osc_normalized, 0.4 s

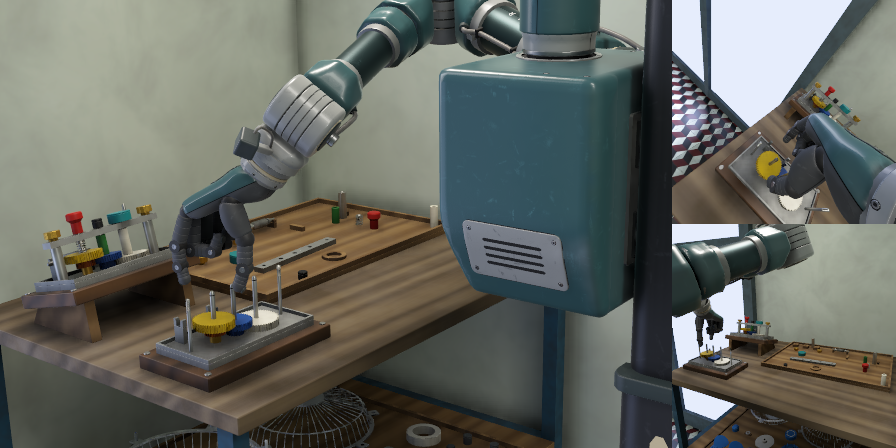R 446 99 106, -2 14 -99, 96 28 2, 38, tips 15 10 124, 15 83 125, 6 44 74, -10 40 66, -22 40 59. Camera -471 956 518, 62 -74 -27, -77 -64 -3

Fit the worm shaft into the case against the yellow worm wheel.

[-0.002, 0.001, 0.044, 0.000, 0.000, 0.000, 0.21, 0.000, 0.000, 0.000, 0.000, 0.000, 0.000, 0.000, 0.000, 0.000, 0.000, 0.000, 0.000, 0.000, 0.000, 0.000]
